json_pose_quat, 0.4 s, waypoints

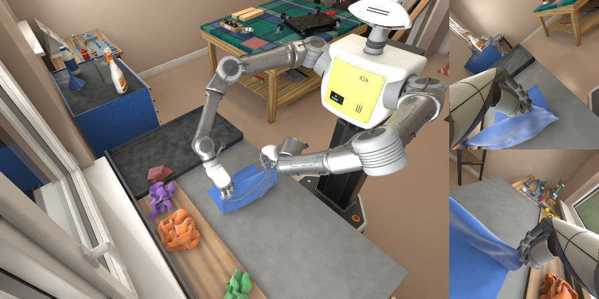R 698 -97 149, 0 1 -100, 3 100 1, 0, tips 18 44 133, 25 59 135, 6 58 134, -11 54 131. L 457 -86 161, 0 -2 -100, 3 100 -2, 0, tips 17 -41 135, 24 -54 136, 6 -53 136, -11 -52 131. Base. Camera 1027 448 1061, -37 -59 -72, -81 59 -7
{"right": {"position": [0.698, -0.097, 0.149], "rotation": [0.002, -0.015, -1.000, -0.004], "gripper": 0.000, "thumb": [0.018, 0.044, 0.133], "index": [0.025, 0.059, 0.135], "middle": [0.006, 0.058, 0.134], "ring": [-0.011, 0.054, 0.131]}, "left": {"position": [0.457, -0.086, 0.161], "rotation": [0.001, -0.015, -1.000, 0.012], "gripper": 0.000, "thumb": [0.017, -0.041, 0.135], "index": [0.024, -0.054, 0.136], "middle": [0.006, -0.053, 0.136], "ring": [-0.011, -0.052, 0.131]}, "base": [0.000, 0.000, 0.000]}

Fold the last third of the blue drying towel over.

{"right": {"position": [0.697, -0.111, 0.130], "rotation": [0.000, 0.000, -1.000, -0.003], "thumb": [0.019, 0.061, 0.126], "index": [0.023, 0.048, 0.131], "middle": [0.006, 0.054, 0.132], "ring": [-0.011, 0.055, 0.131]}, "left": {"position": [0.457, -0.102, 0.140], "rotation": [-0.002, 0.004, -1.000, 0.011], "thumb": [0.020, -0.066, 0.125], "index": [0.021, -0.041, 0.130], "middle": [0.005, -0.045, 0.131], "ring": [-0.011, -0.053, 0.131]}}
